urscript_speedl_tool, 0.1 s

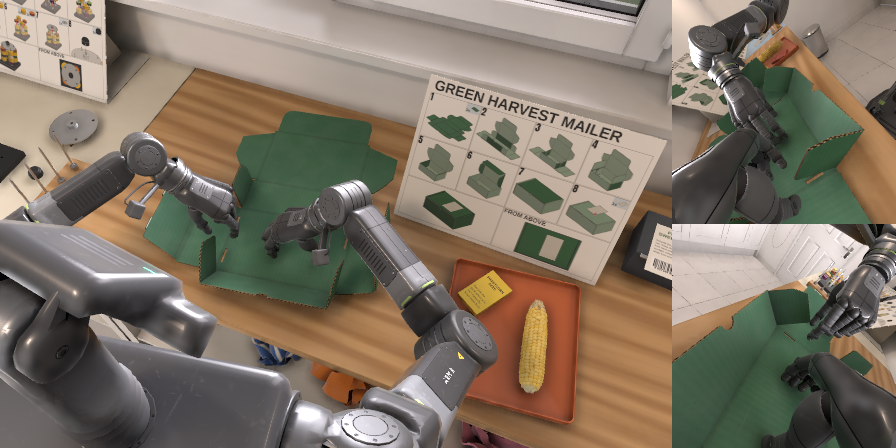R -112 951 573, -1 100 1, -97 -1 25, 71, tips 14 4 124, 21 89 125, 4 90 125, -12 90 122, -27 92 108. L -259 910 606, 0 100 0, -98 0 21, 22, tips 15 -21 124, 15 -73 125, 6 -43 70, -10 -40 62, -22 -40 56. Base. Camera 1728, -2 83 56, 100 3 0

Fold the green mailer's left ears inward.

speedl(in_tool([0.000, 0.000, 0.000, 0.00, 0.00, 0.00]), a=5) # right
rq_move(65) # right
set_thumb([0.000, 0.000, 0.000]) # right
set_index([0.000, 0.000, 0.000]) # right
set_middle([0.000, 0.000, 0.000]) # right
set_ring([0.000, 0.000, 0.000]) # right
set_little([0.000, 0.000, 0.000]) # right
speedl(in_tool([-0.048, -0.001, -0.018, 0.01, -0.13, 0.00]), a=5) # left
rq_move(199) # left
set_thumb([0.000, 0.000, 0.000]) # left
set_index([0.000, 0.000, 0.000]) # left
set_middle([0.000, 0.000, 0.000]) # left
set_ring([0.000, 0.000, 0.000]) # left
set_little([0.000, 0.000, 0.000]) # left
set_base([0.000, 0.000, 0.00])
